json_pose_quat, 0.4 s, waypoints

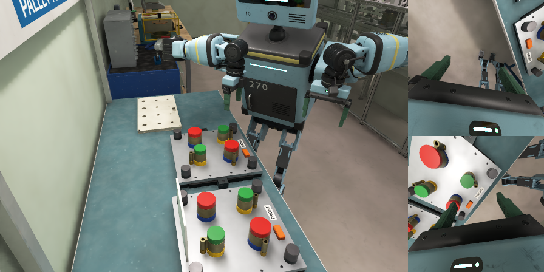R 379 -46 1097, 0 -1 -100, -100 -2 0, 90. L 373 294 1127, 0 0 -100, 0 -100 0, 110. Base. Camera 1273 402 1589, -70 -46 -55, -55 84 0
{"right": {"position": [0.379, -0.046, 1.097], "rotation": [0.003, 0.713, -0.701, 0.001], "gripper": 0.090}, "left": {"position": [0.373, 0.294, 1.127], "rotation": [0.000, -1.000, 0.000, 0.000], "gripper": 0.110}, "base": [0.000, 0.000, 0.000]}

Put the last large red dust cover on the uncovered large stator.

{"done": true}
